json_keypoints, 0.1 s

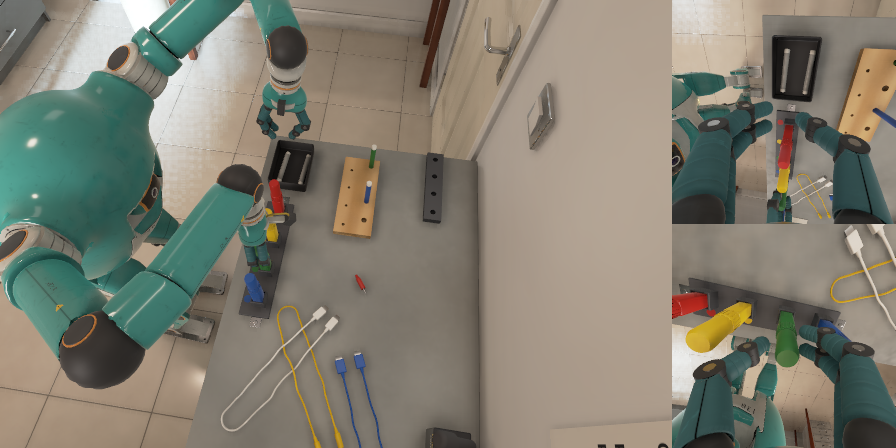R 436 -88 134, -1 0 -100, 27 -96 0, 32, tips 0 -25 145, 12 25 147, -12 24 147. L 435 174 195, -13 0 -99, 99 0 -13, 25, tips 0 22 145, 12 -20 146, -12 -21 146. Base. Camera 639 -433 948, -6 46 -89, 99 15 2
{"right": {"points": [436.8, -87.8, 254.4, 428.9, -62.8, 134.4, 443.0, -113.3, 134.4], "thumb": [0.0, -25.1, 145.1], "index": [11.5, 24.6, 146.8], "middle": [-11.5, 24.2, 146.8]}, "left": {"points": [450.5, 174.5, 314.2, 457.5, 174.5, 192.3, 413.0, 174.3, 198.0], "thumb": [0.0, 21.6, 145.4], "index": [11.5, -20.1, 146.4], "middle": [-11.5, -20.6, 146.5]}, "base": [0.0, 0.0, 0.000]}

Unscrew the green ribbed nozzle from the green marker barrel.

{"right": {"points": [438.0, -87.8, 232.4, 430.3, -62.7, 112.4, 444.5, -113.2, 112.4], "thumb": [0.0, -25.2, 145.1], "index": [11.5, 24.5, 146.8], "middle": [-11.5, 24.4, 146.8]}, "left": {"points": [450.7, 174.6, 314.1, 457.2, 174.5, 192.3, 413.2, 174.3, 198.0], "thumb": [0.0, 20.9, 145.2], "index": [11.5, -19.6, 146.5]}, "base": [0.0, 0.1, 0.000]}
